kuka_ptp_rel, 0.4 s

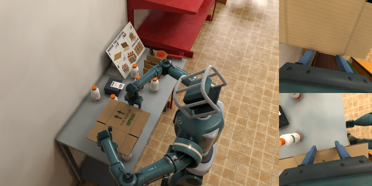R joints 89 24 -86 95 -94 102 -17, 457 -94 1058, 0 -15 -99, -100 4 0, 61. L joints 104 54 -110 100 -78 77 -50, 470 258 1037, 0 -11 -99, -100 4 0, 71. Torso joints 472. Base. Camera 26 811 2432, 25 -58 -78, -92 -39 -1

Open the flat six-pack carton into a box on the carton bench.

R: GRIP(60.7)
SET_base({forward -4.3, left -2.2, turn_left 0.00})
